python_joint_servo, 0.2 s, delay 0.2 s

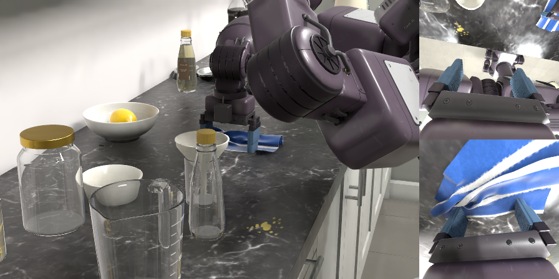R joints 128 42 -82 106 -84 85 6, 623 50 14, 1 -1 -100, -100 9 -1, 94. L joints 132 97 -42 129 138 -115 79, 457 267 286, 0 0 -100, 0 -100 0, 94. Torso joints 87. Camera 195 1401 488, 31 -90 -31, -94 -33 -1
right.servo_j([2.241, 0.740, -1.426, 1.851, -1.473, 1.480, 0.112])
right.gripper.move(0.094)
left.servo_j([2.311, 1.685, -0.731, 2.250, 2.410, -2.011, 1.370])
left.gripper.move(0.094)
torso.move(0.087)

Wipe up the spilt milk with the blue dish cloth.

right.servo_j([2.239, 0.822, -1.431, 2.088, -1.471, 1.457, 0.268])
left.servo_j([2.312, 1.684, -0.731, 2.250, 2.411, -2.012, 1.372])
